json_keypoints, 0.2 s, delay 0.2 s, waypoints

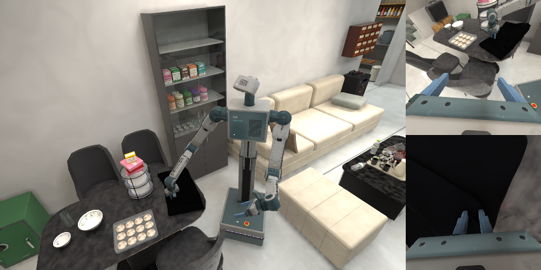R 438 -561 792, -10 -10 -99, 71 -71 0, 24. L 665 27 1100, 1 -83 -56, -94 19 -29, 110. Camera 1448 114 2162, -79 -28 -55, -28 96 -8
{"right": {"points": [449.3, -549.7, 911.2, 422.1, -545.8, 792.3, 453.0, -576.7, 792.3]}, "left": {"points": [664.3, 126.1, 1167.1, 603.9, 39.4, 1080.8, 725.9, 14.6, 1118.2]}}

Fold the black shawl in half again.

{"right": {"points": [448.9, -548.9, 911.4, 420.7, -544.9, 792.6, 453.0, -577.1, 792.7]}, "left": {"points": [664.2, 126.3, 1167.1, 603.8, 39.5, 1080.8, 725.8, 14.8, 1118.2]}}
